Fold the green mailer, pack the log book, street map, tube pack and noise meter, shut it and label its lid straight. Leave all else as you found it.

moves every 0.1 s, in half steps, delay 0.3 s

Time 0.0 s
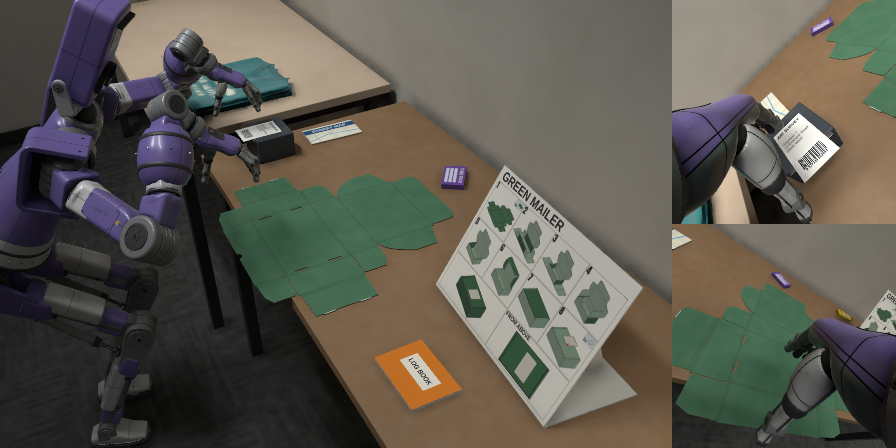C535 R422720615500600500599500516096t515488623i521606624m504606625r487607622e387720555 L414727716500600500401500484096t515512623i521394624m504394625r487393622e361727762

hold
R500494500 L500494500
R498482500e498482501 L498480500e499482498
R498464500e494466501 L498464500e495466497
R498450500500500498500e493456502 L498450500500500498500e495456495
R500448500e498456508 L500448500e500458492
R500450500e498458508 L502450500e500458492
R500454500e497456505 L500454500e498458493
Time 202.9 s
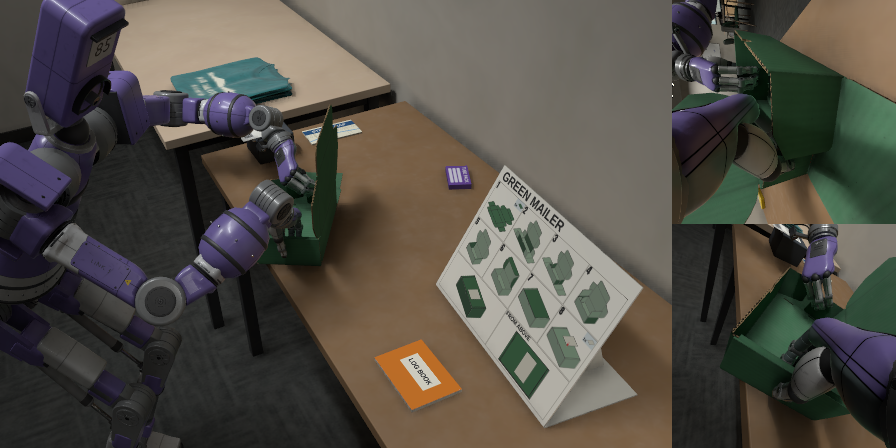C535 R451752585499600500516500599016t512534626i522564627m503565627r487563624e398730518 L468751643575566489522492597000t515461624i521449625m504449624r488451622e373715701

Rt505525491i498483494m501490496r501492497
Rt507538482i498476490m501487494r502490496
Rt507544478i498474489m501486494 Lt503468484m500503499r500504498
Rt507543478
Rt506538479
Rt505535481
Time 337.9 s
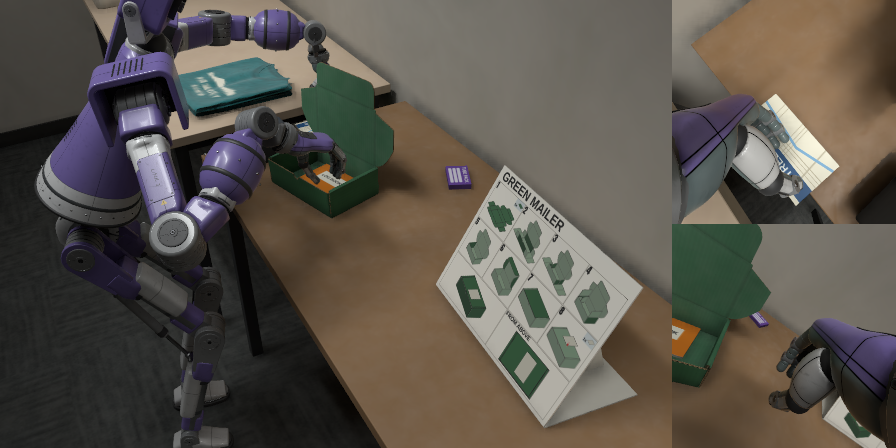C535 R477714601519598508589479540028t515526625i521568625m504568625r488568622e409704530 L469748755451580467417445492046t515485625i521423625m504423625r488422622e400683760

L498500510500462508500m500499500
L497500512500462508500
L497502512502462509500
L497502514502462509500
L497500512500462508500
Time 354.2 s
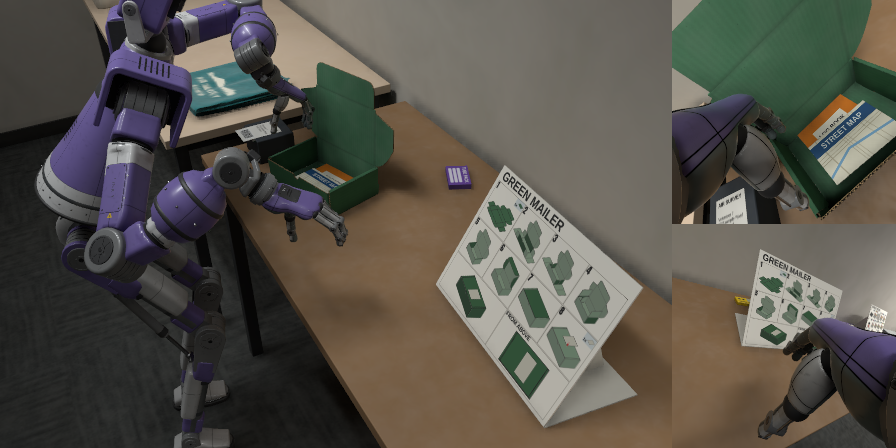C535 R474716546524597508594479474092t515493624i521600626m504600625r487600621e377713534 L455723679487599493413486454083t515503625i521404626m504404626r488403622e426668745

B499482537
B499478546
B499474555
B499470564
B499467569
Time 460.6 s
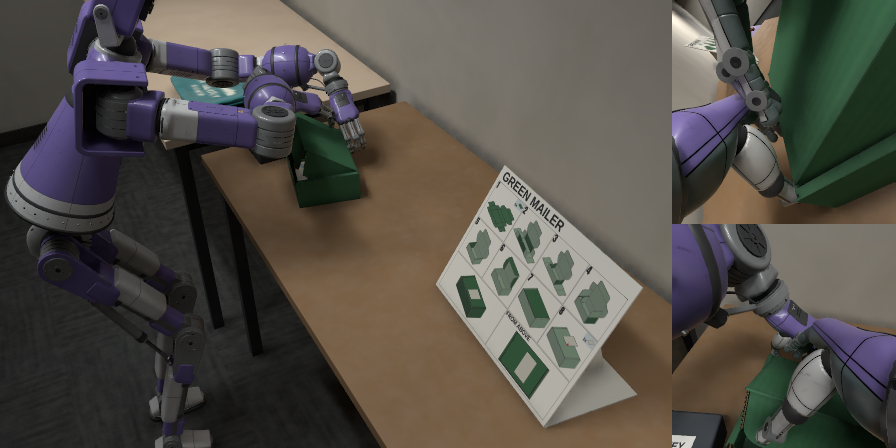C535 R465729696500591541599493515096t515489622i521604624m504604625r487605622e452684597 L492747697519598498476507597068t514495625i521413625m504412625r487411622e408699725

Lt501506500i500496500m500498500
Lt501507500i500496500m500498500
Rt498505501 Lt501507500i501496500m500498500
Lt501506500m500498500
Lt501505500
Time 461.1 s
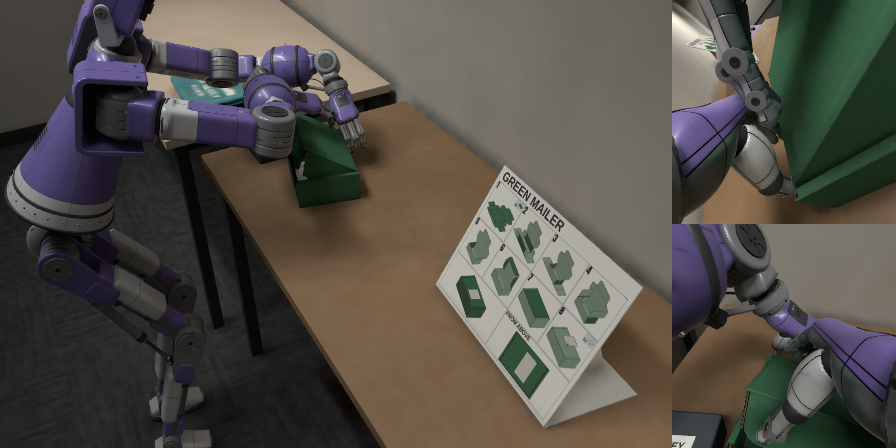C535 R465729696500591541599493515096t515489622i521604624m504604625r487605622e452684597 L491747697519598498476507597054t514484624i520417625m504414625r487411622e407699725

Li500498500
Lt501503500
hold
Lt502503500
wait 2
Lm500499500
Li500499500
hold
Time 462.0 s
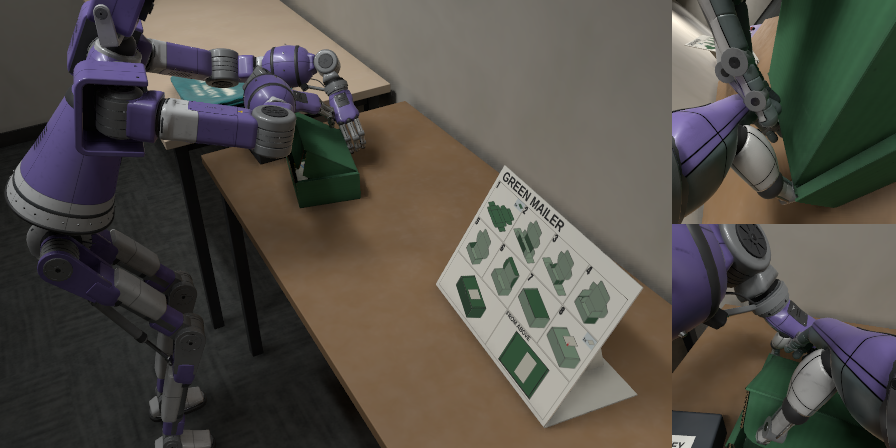C535 R465729696500591541599493515096t515489622i521604624m504604625r487605622e452684597 L491747697519598498476506597066t514493624i520412626m504411625r487411622e407699725

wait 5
Rt498505501
hold
hold
hold
hold
Rt499506501
hold
hold
hold
Rt498504501
hold
hold
hold
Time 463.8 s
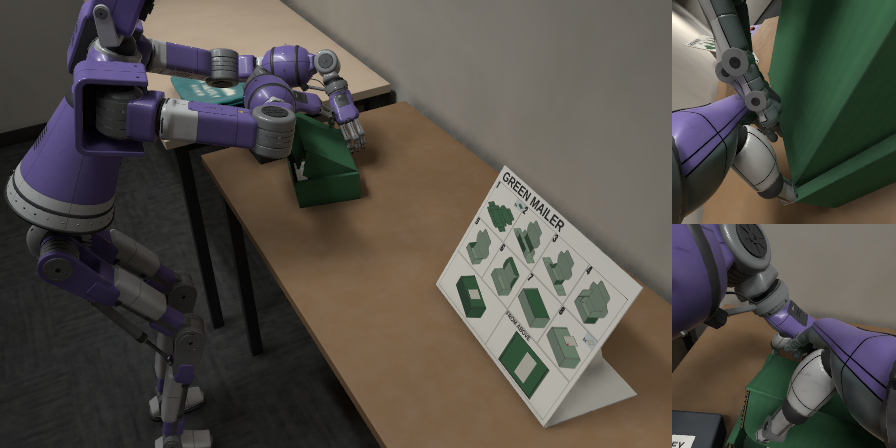C535 R465729696500591541599493515096t515490623i521604624m504604625r487605622e452684597 L491747697519598498476506597066t514493624i520412626m504411625r487411622e408699725

L500500500500500500500
Rt498506501
hold
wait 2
R502506499501500496500
R499510498
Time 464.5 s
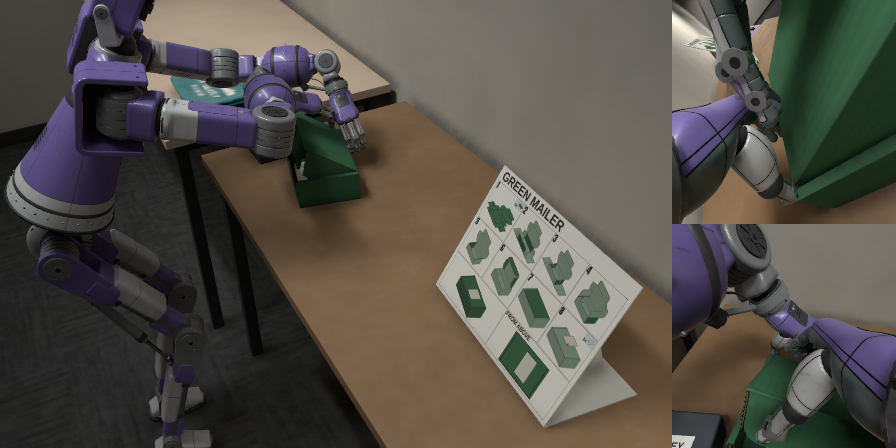C535 R465729696500591541599493515096t515490623i521604624m504604625r487605622e452684597 L491747697518598498476506597066t514493624i520412626m504411625r487411622e408699725

R496516499501500496500
R498518500501500496500t498505501
R498518500501500496500
R499516498501500496500
R498516500501500496500e500504502
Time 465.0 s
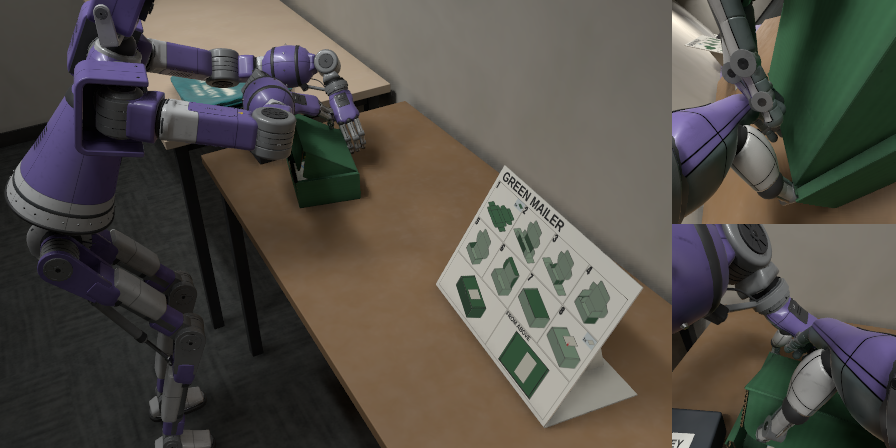C535 R465731696502591542598491515096t515490623i521604624m504604625r487605622e452685597 L492747697518598498476506597066t514493624i520412626m504411625r487411622e408699725

R498516500501500494500
R500514500502500492500
R500512500502500492500
R500510500500500492500
R500508500500500492500
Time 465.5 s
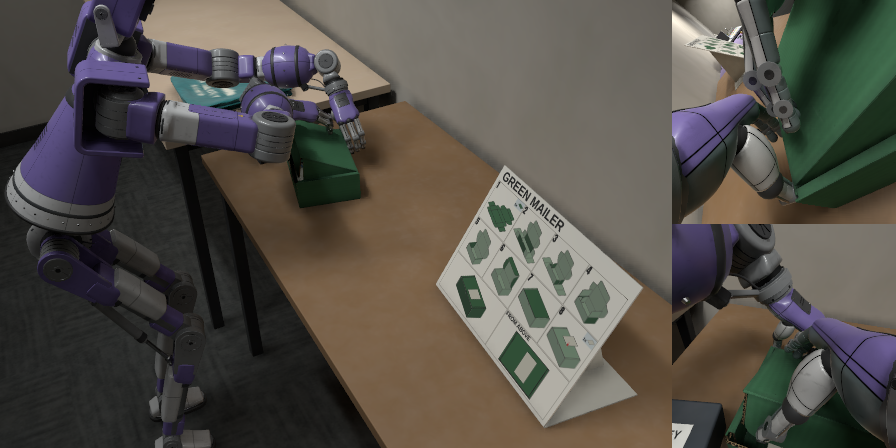C535 R464734695504591542598489515096t515490623i521604624m504604625r487605622e451687597 L492748697518598498476506597066t514493624i520412626m504411625r487411622e408699725

R502506500
hold
hold
hold
hold
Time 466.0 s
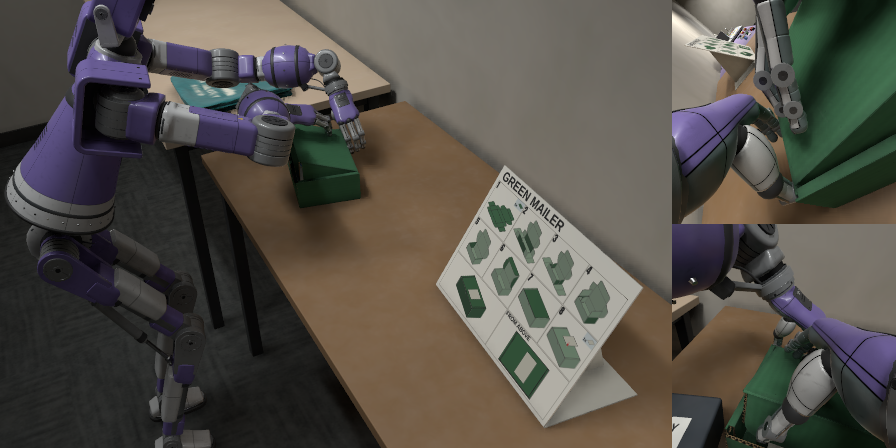C535 R463737695509590543597482516096t515490623i521604624m504604625r487605622e450689597 L491747697518598498476506597066t514493624i520412626m504411625r487411622e408699725

R498494500500506500500
R494490499500510502500
R488488497498508501500
R482490487492502500500
R479488470484500500500
R477488453479498501500t501499500e509472488
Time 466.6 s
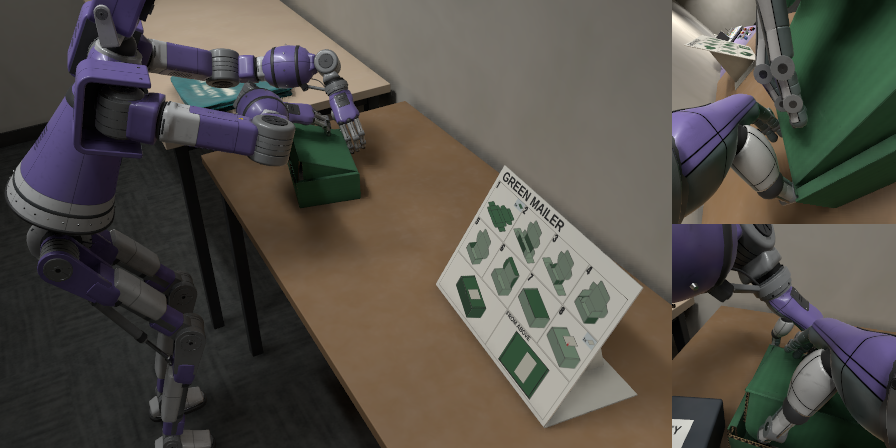C535 R462736695510590542598484511096t514490623i521604624m504604625r487605622e450689598 L492747697518598498476506597066t514493624i520412626m504411625r487411622e408699725

R474486440475498500500t501496500
R475488434475498500500t501495500
R479494443479500501500
R484500457483498502500t501499500
R487508476487498503500
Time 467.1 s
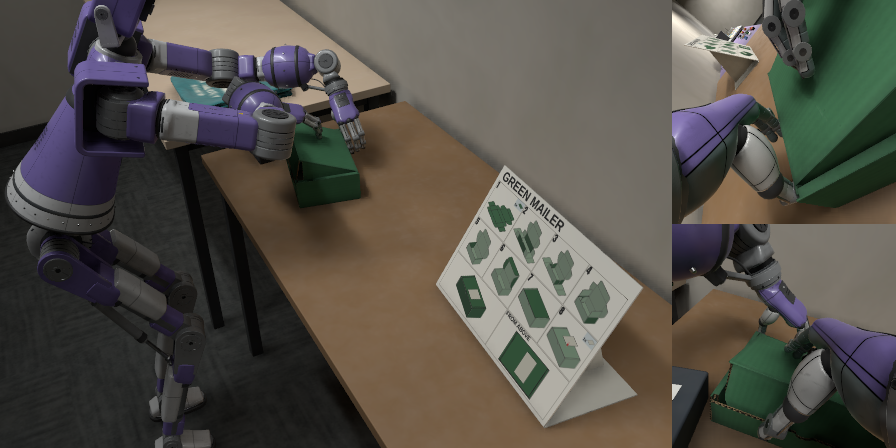C535 R456733684510596527598485514096t514491623i521604624m504604625r487605622e452685596 L492748697518598498476506597067t514494624i520412626m504411625r487411622e408699725

R489516487491500504500
R491522496494500507500 Lt500502500i501499500
R492522498m499496501e498504501 Lt500502500
R494522499499500506500e498502500 Lt500502500i500499500
R496522499498500508500m499495502
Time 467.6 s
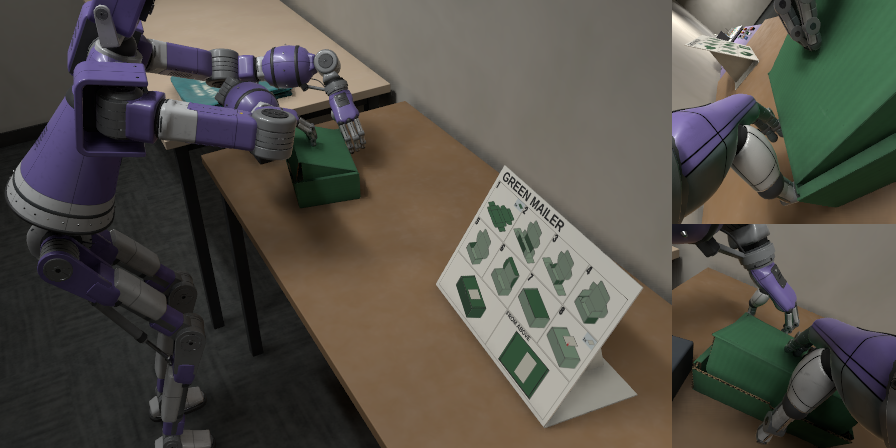C535 R453734675509598516598489517096t515489623i521604624m505607624r488606621e452683593 L491747697519598498476506597067t515494624i521412626m504411625r487411622e407699725

R496520499498500508500m499494502
R498518500501500506500
R498516500501500506500m498493501
R498516500
Rm499494501
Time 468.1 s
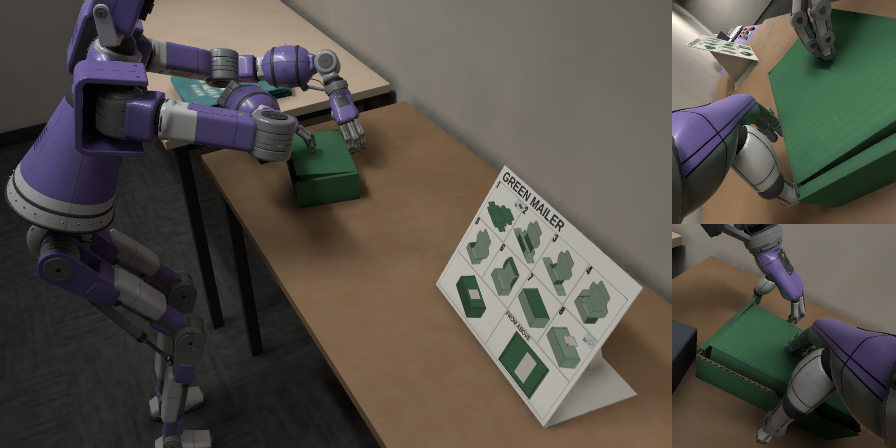C535 R451738675504599514598493517096t515489623i521604624m505607625r488605622e452684593 L491748697519598498476506597070t515496624i521411626m504411625r487411622e407699725

hold
hold
R498492500 L511486505t500494500i500505500m500506500r500505500
R499480498500498502500 L516470512t500488500i500510500m500511500r500510500
R508464485500488500500m501500500 L497446520496492493500t500488500i500511500m500512500r500511500e478492540
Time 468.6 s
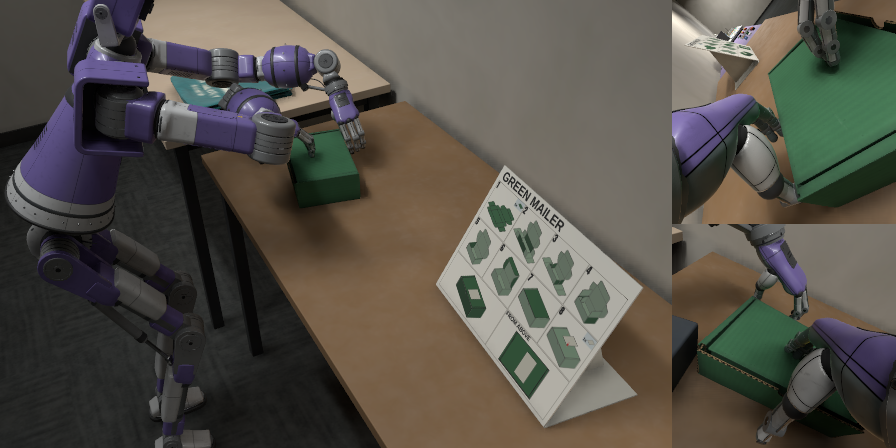C535 R451740675503599515598495518096t515489623i521604624m503604626r488605622e451686593 L491747697519598498476506597070t515496624i521411626m504411625r487411622e407699725

R515456471499476498500m501503499 L467434527491484485500t500495500i500506500m500502500r500506500e433514578
R522454462499468496500m500504499 L447436530488478481500t501493500i500504500m500502500r500505500e408524589
R524460461499466496500m500503499 L444444525484478480500t500501500r500502500
R529474456499466496500e488464417 L441468521484476480500t500497500i500504500m500505500r500503500
R529486456499466496500e481470417 L440488516484476480500t500493499i500506499m500502500
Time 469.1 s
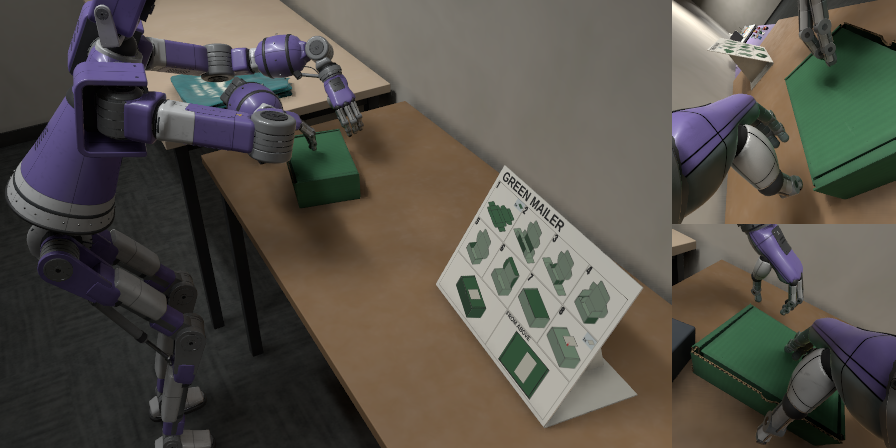C535 R453733671502599514596494529096t515489623i521604624m504602626r488605622e452681587 L489736702526597496469512594048t515485624i521422626m504421625r488421622e403698732

R529492456499466496500e475476420 L440500516484478482500t501478496i500512498m500505499
R532492454499466494500e471478425 L440502516484478482500t500501500i501500500m500500501
R534494453499468494500e470478431 L441506514484476480500t500506501i500496501m500501501
R536494453499468496500 L440508510486476480500
R540492454499466496500 L440502510486478480500
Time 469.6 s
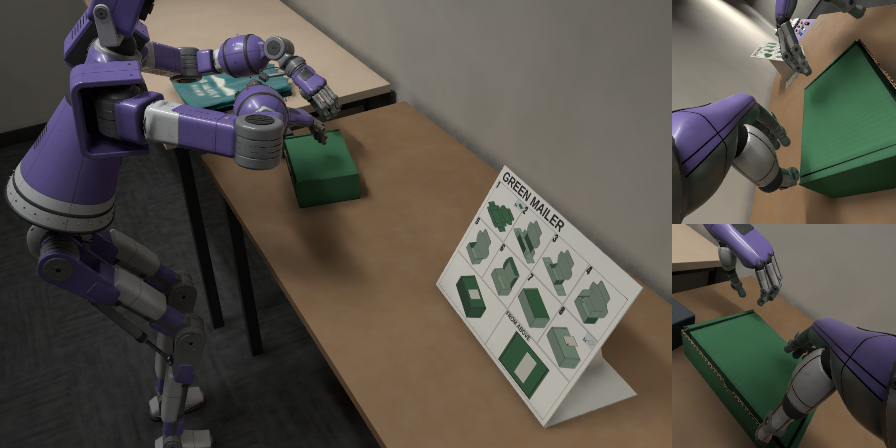C535 R461727659502599514581490557096t515489623i521604624m504605625r488605622e449672565 L475729707544589491454531583026t516470623i521432624m504426625r488425622e377704748

R542494455499466496500 L440502508486478482500
R544494453499466496500 L439504506484476482500
R546496454499466496500 L439504504484476480500
R549498452497466495500 L440504500486478480500
R554500449498466493500 L441504498486478480500
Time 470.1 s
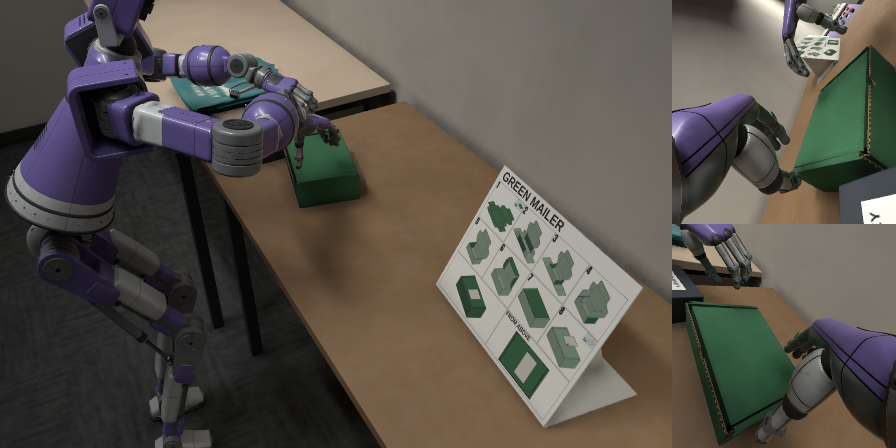C535 R471726647503599514560488579096t515489623i521604624m504605625r488605622e441667550 L460730710561579492445550567039t515480624i521426626m504426626r488425622e351704754

R553500451499466494500 L441504498486476482500
R551502453499466496500 L438504499486474482500
R535502467499476496500 L435504498485474484500
R511500488500490498500 L437502497485474484500
L437502497485474484500
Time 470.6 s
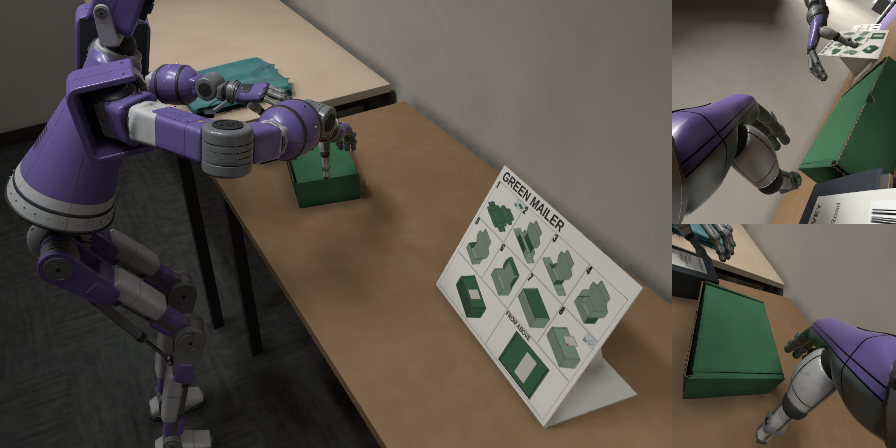C535 R484725634503599513533486594096t515489623i521604624m504605625r488605622e437664545 L444730709575566496443568547039t515480624i521426626m504426626r488425622e327710746

L437502497486474482500
L439500495486474482500
L442500492485474484500
L445504490485474484500
L445508489485474484500
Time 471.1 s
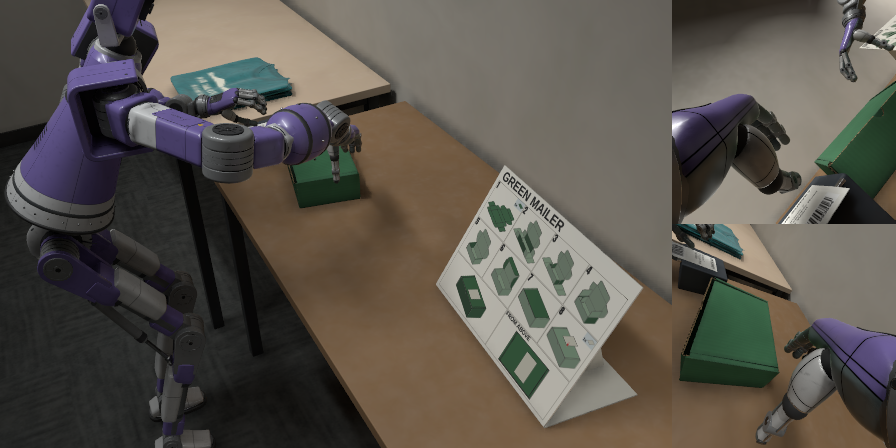C535 R487725632503599514525486596096t515489623i521604624m504605625r488605622e437666545 L428729709584553507447581523039t515480624i521426626m504426626r488425622e303717722

L444516484485472486500
L445528480486472490500
L451538480486470490500
L463542483486472488500e495504437
L485548492494476484500e518526461
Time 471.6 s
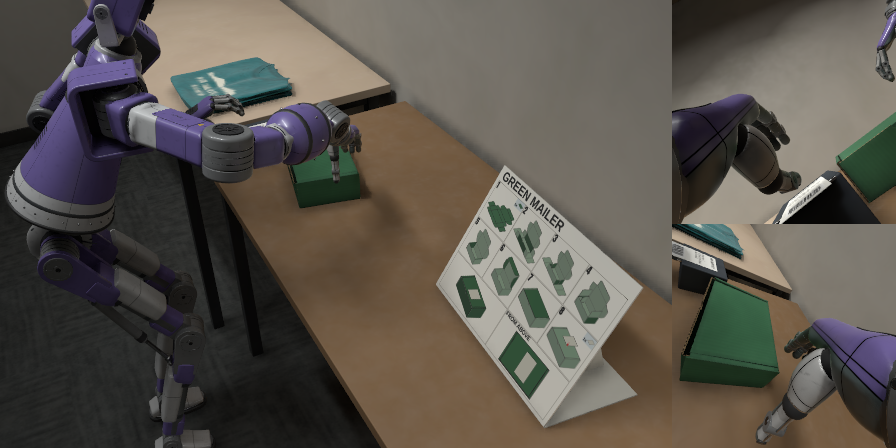C535 R487725632503599514525486596096t515489623i521604624m504605625r488605622e437666545 L413731706587544521455590500039t515480624i521426626m504426626r488425622e289713702

L506550501503482480500e537548482
L512534503506488483500e535540492
L508514502
L502502500
hold
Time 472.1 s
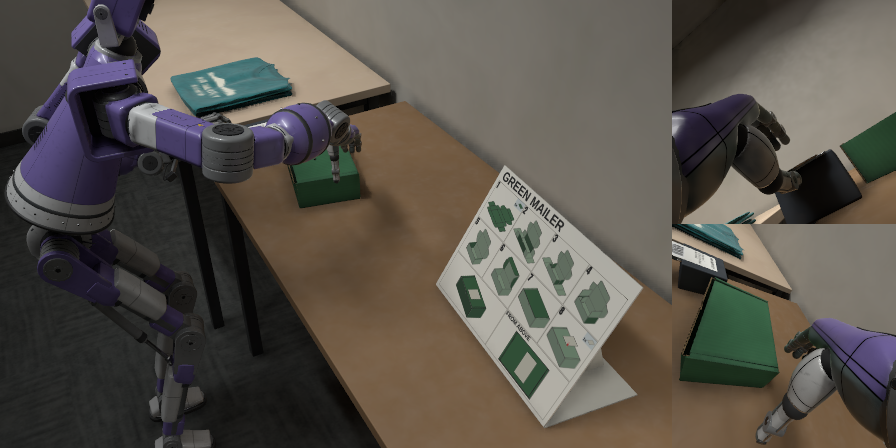C535 R487726632503599514525486596096t515489623i521604624m504605625r488605622e437666545 L408742705587533538470595487039t515480624i521426626m504426626r488425622e290717688

Lt500498500i500503500m500503500r500503500
L513500507t500495500i500506500m500506500r500506500
L528504513t500495500i500506500
L534504514t500495500i500506500m500506500r500506500
L532504512t500496500i500505500m500505500r500505500
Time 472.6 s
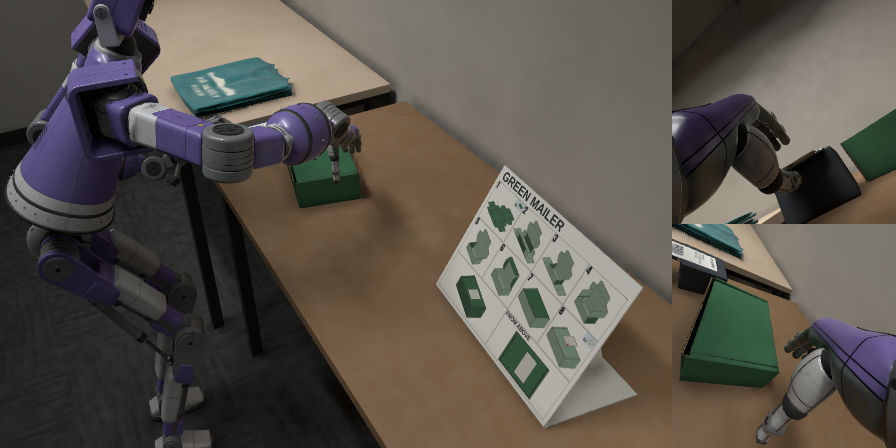C535 R487725632503599514525486596096t515489623i521604624m504605625r488605622e437666545 L408743705587531539472595488037t515479624i521427626m504428626r488426622e293719688

L526504511t500496500
L518502509t500499499i500503499m500502499
L509498506t500493499i500504499m500502499
L503498503t499499500i500499500m500500499
Li500498500m500499500
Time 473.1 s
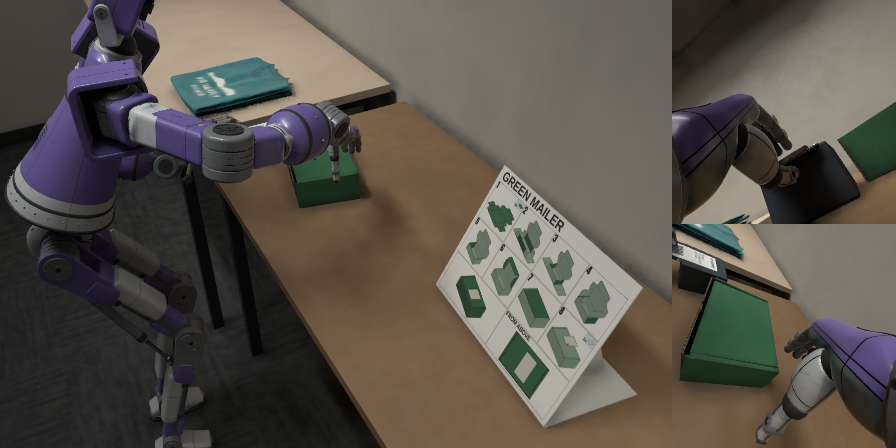C535 R487725632503599514525486596096t515489623i521604624m504605625r488605622e437666545 L416744708587531539472595488021t516472624i521436626m504436626r488435622e298724688

hold
Lt500500501i500501500m500501500r500503500
Lt500496500i500504500m500504500r500506500
Lt500495500r500506500
Lt500494500i500504500m500504500r500506499
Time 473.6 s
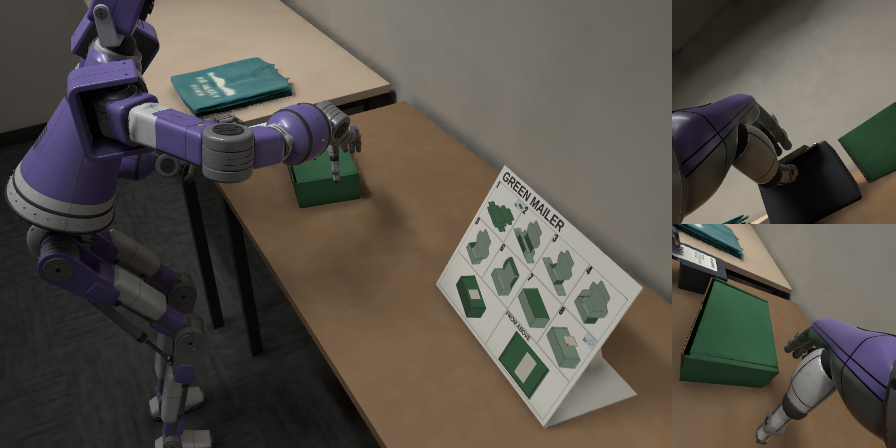C535 R487725632503599514525486596096t515489623i521604624m504605625r488605622e437666545 L417743709587531539472595488020t515471624i521436625m504436625r488435622e299725688

Li500504500m500504500r500506499
Lt500495500i500504500m500504500r500506500
Lt500495500i500505500m500504500
Lt500495500i500505500m500504500r500504500
Lt500495500i500505500m500504500
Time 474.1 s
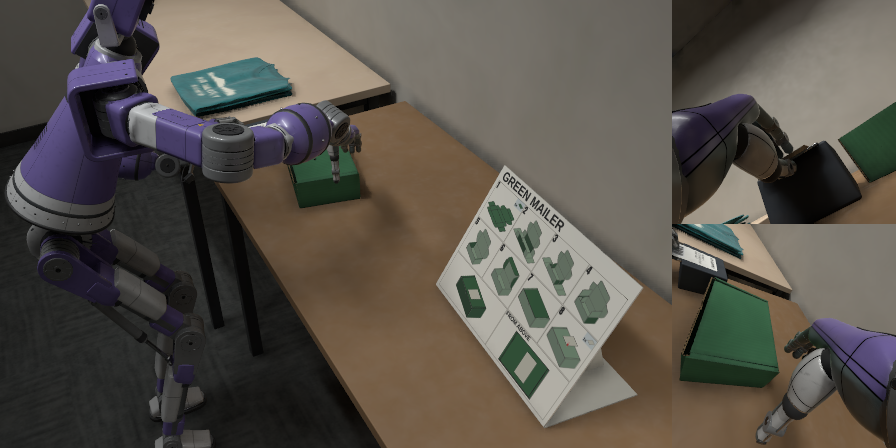C535 R487725632503599514525486596096t515489623i521604624m504605625r488605622e437666545 L417743709587531539472595488007t515464625i521442625m504442625r488444621e299725688

Li500505500m500505500r500501500
Lt500495498i500502499m500500499r500502499
Lt501491497i500504498m500500499
Lt501486495i500505497m500501498r501503499
Li500506497m500503499
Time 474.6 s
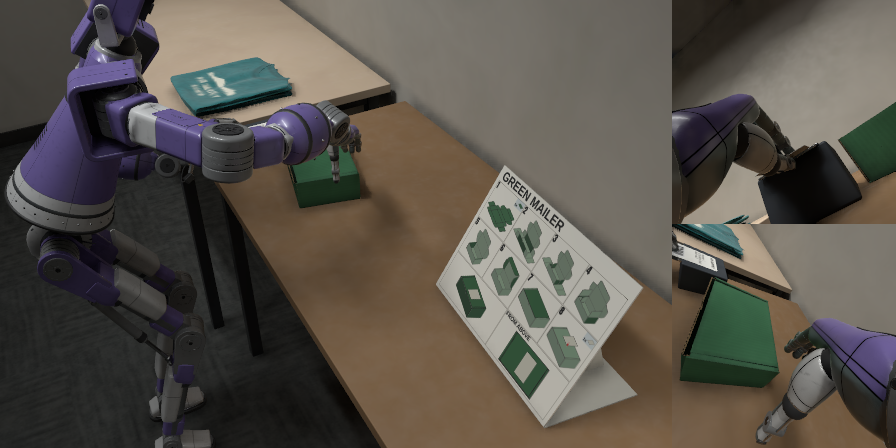C535 R487725632503599514525486596096t515489623i521604624m504605625r488605622e437666545 L417743709587531539472595488000t515461625i521447626m504447626r487447622e299725688

Li499507498
Li499507498
Lt501489496
hold
L500498500
